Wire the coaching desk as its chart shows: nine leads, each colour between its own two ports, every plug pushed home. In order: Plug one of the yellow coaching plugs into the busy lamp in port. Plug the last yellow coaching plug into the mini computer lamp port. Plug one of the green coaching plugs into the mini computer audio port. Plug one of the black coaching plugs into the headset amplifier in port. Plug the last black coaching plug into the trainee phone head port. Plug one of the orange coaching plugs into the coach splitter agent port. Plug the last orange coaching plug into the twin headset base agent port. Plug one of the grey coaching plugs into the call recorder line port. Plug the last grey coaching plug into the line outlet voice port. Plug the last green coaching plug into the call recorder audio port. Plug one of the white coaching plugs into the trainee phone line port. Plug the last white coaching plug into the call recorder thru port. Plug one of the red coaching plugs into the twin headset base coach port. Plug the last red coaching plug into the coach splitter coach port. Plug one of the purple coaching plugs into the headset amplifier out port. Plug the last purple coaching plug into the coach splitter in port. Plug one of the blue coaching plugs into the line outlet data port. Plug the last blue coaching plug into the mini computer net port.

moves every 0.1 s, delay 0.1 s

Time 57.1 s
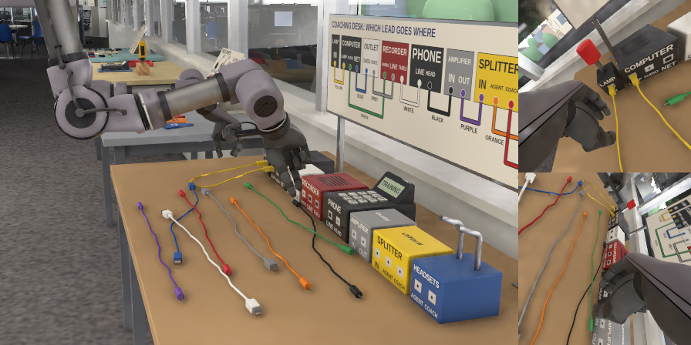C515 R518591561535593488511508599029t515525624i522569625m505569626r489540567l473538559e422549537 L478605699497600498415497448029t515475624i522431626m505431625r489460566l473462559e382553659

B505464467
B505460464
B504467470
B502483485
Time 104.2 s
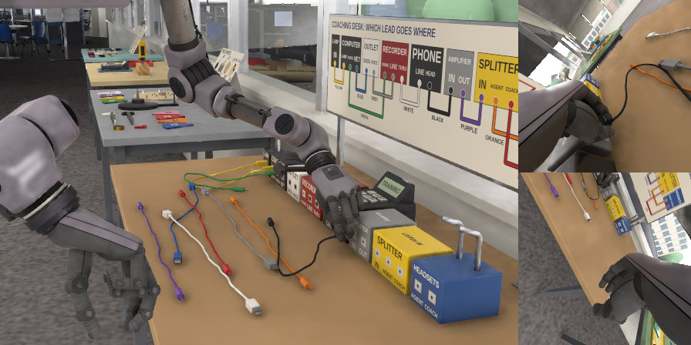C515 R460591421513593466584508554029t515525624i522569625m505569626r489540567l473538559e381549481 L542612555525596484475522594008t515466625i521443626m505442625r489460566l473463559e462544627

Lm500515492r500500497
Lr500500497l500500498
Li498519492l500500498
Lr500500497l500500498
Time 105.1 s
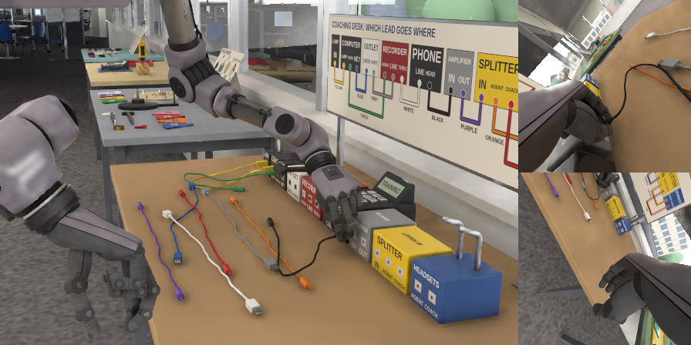C515 R459591421513593466584508554029t515525624i522569625m505569626r489540567l473538559e381549481 L542613555524596484476522595006t514464624i521443626m505442625r488459558l473462553e463543627

L512498505500505499500
L513498505500504499500
L513498505500503499500t503469485i498521491r500499499l500499499
L510499505501502499500
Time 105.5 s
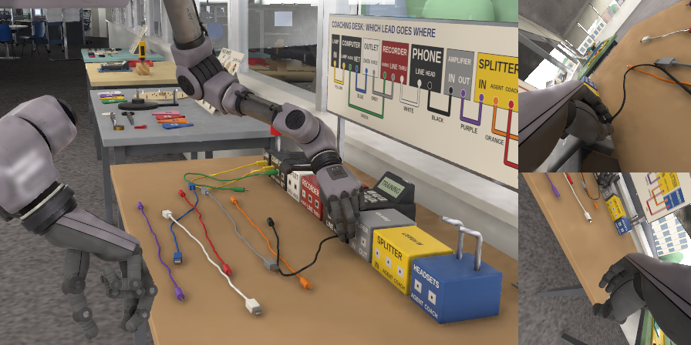C515 R459591420513593466584508554029t515525624i522569625m505569626r489540567l473538559e381549481 L543612556522596482483523596006t516463624i521442626m505442625r488458556l472461551e468542629

L510499505501501499500
hold
hold
L505499502501496499500
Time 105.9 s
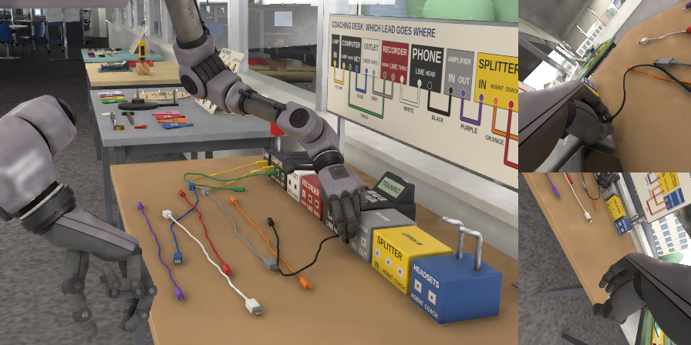C515 R459591420513593465584508554029t515525624i522569625m505569626r489540567l473538559e381549481 L544612556522596481485523596006t517463624i521442627m505442625r488457555l472460551e469541629

L501499500501492499500t502476489i499516493m500512494
L501499500500493499500t501491497i500505498m500504498
Lt501500500i500499500m500501500
Lt501500500m500499500
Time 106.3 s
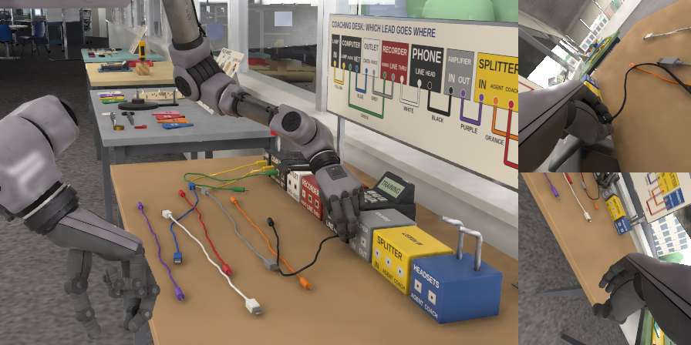C515 R459591421513593466584508554029t515525624i522569625m505569626r489540567l473538559e382549481 L543612556524596483478522595008t516464624i521441626m505441625r488457555l472460551e465543628

Lt501500500i500499500
Lt500500499i500499500
L501499500t500502499i500497499m500498499
Lt499507500i501493499m500494499r500501503l500501502
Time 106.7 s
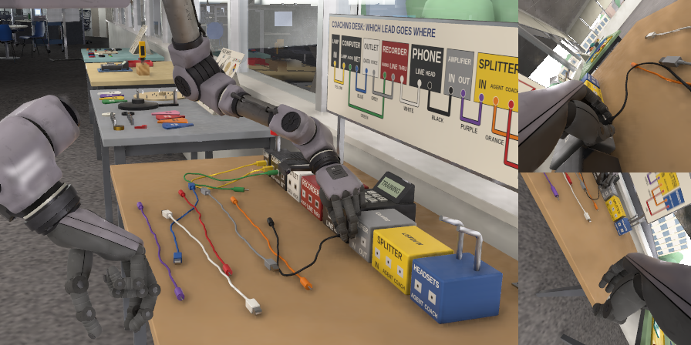C515 R460591421513593466584508554029t515525624i522569625m505569626r489540567l473538559e382549481 L544612556524596483477522595011t517466624i522439627m505440626r488457555l472460551e465543628

Lt499510500i501492499m500491499r500501505l501502505
Lt499507501i500495500m500494501r500501505l501503506
Lt499502501i500499500m500498501r500501505l500501505
Lr500501505l500500504
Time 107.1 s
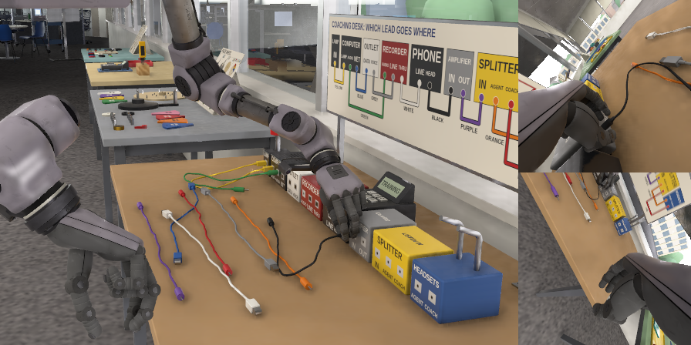C515 R460591421513593466584508554029t515525624i522569625m505569626r489540567l473538559e382549481 L544612556524596483477522595027t516474624i522432626m505432625r488458560l473463556e465543628

Lr500501505
hold
Ll500500501
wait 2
L497497499t500502500i500499500m500498500
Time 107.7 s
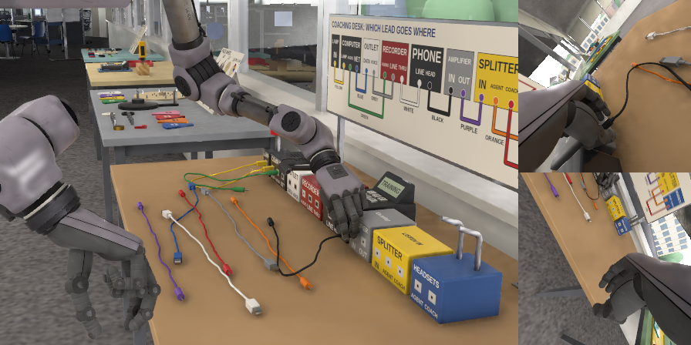C515 R460591421513593466584508554029t515525624i522569625m505569626r489540567l473538559e381549481 L544612556525595483477522595025t515473625i522432626m505433626r489460566l473462559e465543628

L493492498r500501501
L487485499501498502500
L481481502502496504500
L479482508503492507500
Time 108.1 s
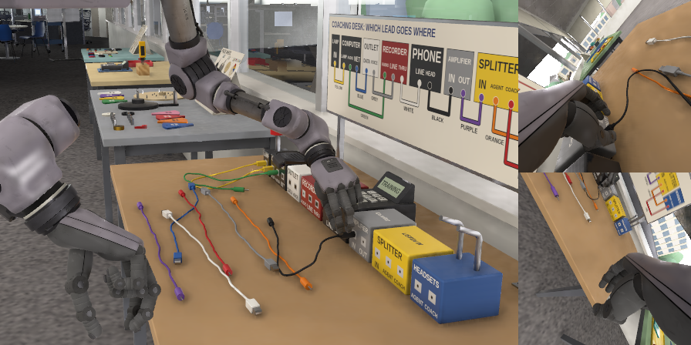C515 R460591421513593466584508554029t515525624i522569625m505569626r489540567l473538559e381549481 L539606556522596485474520594029t515475625i522432626m505431626r489460567l473462559e460542631

L479485513503489510500
L482490515504487510500r500499500
L483494516504485510500
L485497516504484509500
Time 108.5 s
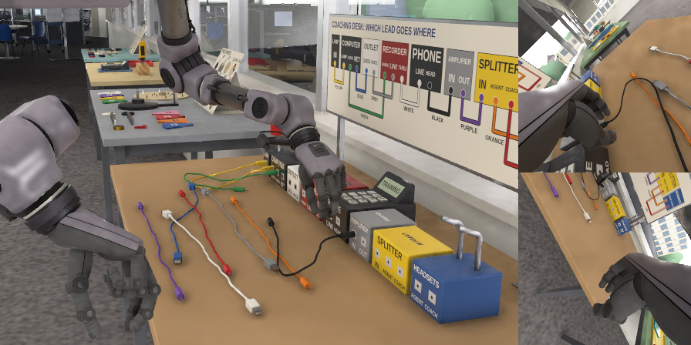C515 R460591421513593466584508554029t515525624i522569625m505569626r489540567l473538559e381549481 L531602561512599493457512590029t515475625i522432626m505431626r489460567l473462559e455539636

L487498516503484508500
L488499516503484508500
L487500517503484507500
L488502517503483506500
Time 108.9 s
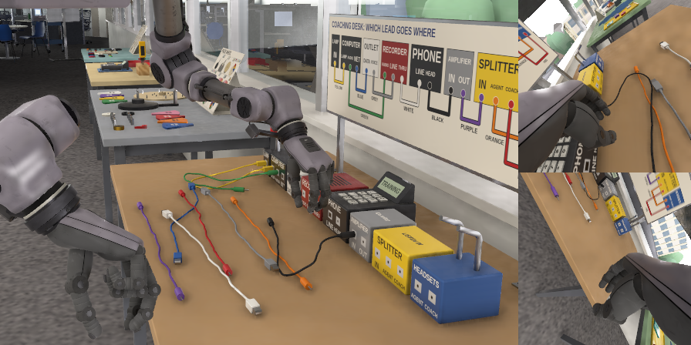C515 R460591421513593466584508554029t515525624i522569625m505569626r489540567l473538559e381549481 L525601569500600499436501577029t515475625i522432626m505431626r489460567l473462559e449537639

L489502516503483505500
L489501515503483504500
L489501516503482504500
L490501516503482503500
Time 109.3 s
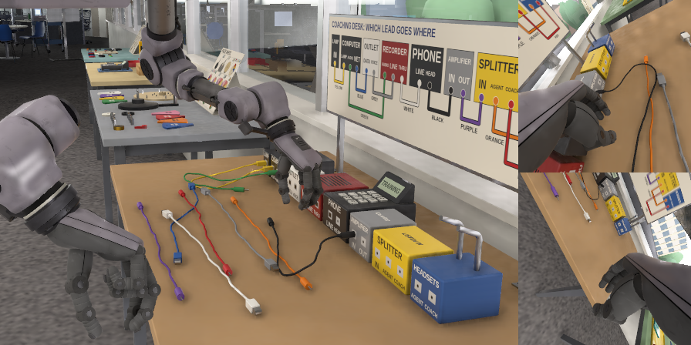C515 R460591421513593466584508554029t515525624i522569625m505569626r489540567l473538559e381549481 L519602576493600502419493558029t515475625i522432626m505431626r489460567l473462559e443536640

L490501516503482502500
L490501516502482501500
L490502517502482500500
L491502517502482499500
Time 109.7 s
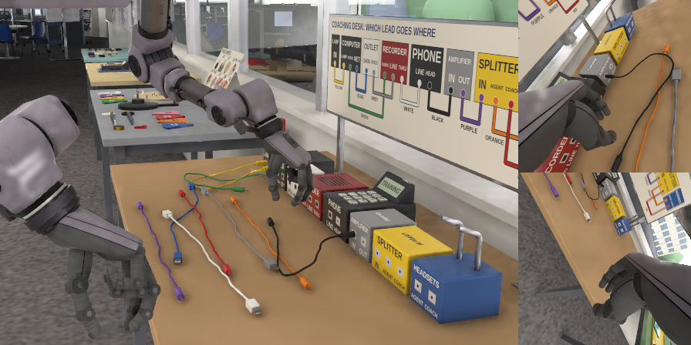C515 R460591421513593466584508554029t515525624i522569625m505569626r489540567l473538559e381549481 L515602583490599502406489534029t515475625i522431626m505431626r489460567l473462559e436534640

L491502517501482499500
L491503517500483498500
L491503518501483497500
L492503517501484497500
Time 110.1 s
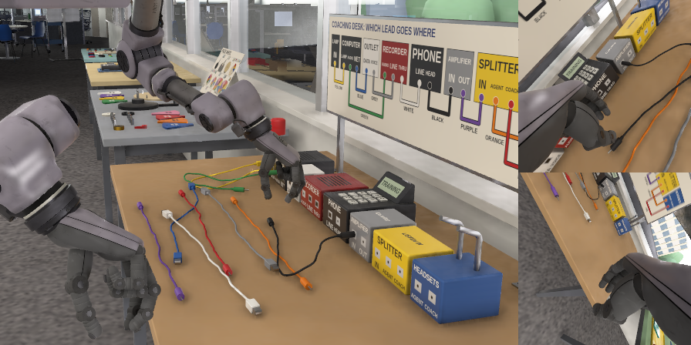C515 R460591421513593466584508554029t515525624i522569625m505569626r489540567l473538559e381549481 L511603590491600501401491508029t515475625i522431626m505431626r489460567l473462559e429532641

L493503515500485497500
L495503512500489497500
L496503508500492498500
L498502505500495499500
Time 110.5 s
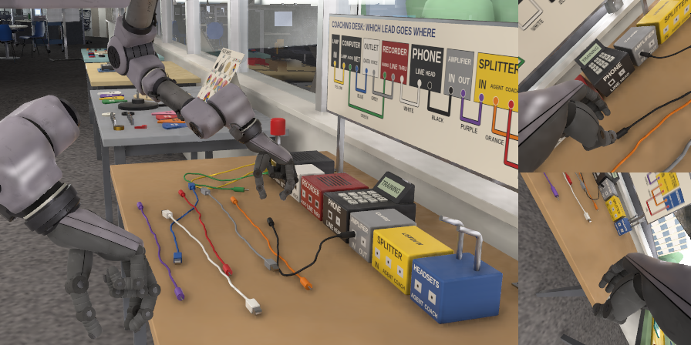C515 R460591421513593466584508554029t515525624i522569625m505569626r489540567l473538559e381549481 L508604596496600500401496488029t515475625i522432626m505431626r489460567l473462559e424530640

L499501504500497499500
hold
hold
hold
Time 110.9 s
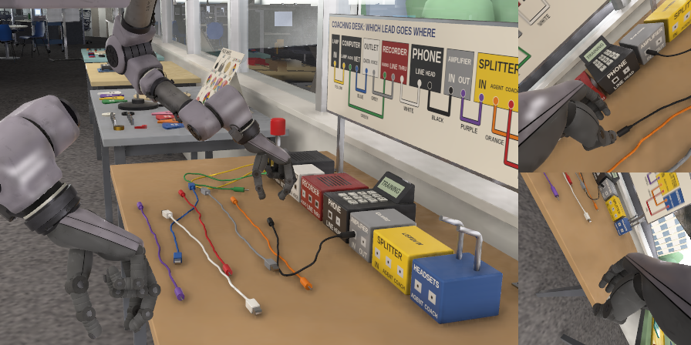C515 R460591421513593466584508554029t515525624i522569625m505569626r489540567l473538559e381549481 L508604597497600499401497484029t515475625i522432626m505431626r489460567l473462559e423530641

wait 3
L499504499t500495500i500505500m500504500
L499510498t500495499i500503499m500502499r500500499
L499517497t501487497i499507498m500506498r500500498l500500498
L499521497t500498500i500502500m500502500r500501500l500501500
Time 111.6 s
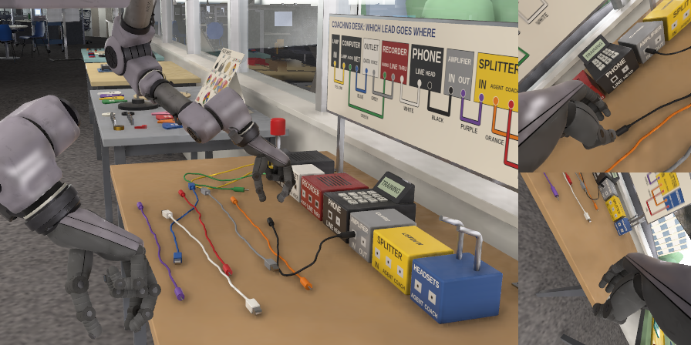C515 R460591421513593466584508554029t515525624i522569625m505569626r489540567l473538559e382549481 L508607597497600500401497484023t515472625i522435626m505433625r489460566l473462559e422531639

L499520497500501500500t500495499i500502500m500503500r500501500l500500499
L499516498t501491497i500505499m500505499r500500498l500500498
L500514499t500502500i500499500m500500501r500499500l500500501
L500514499t499506502m500499501r500500501
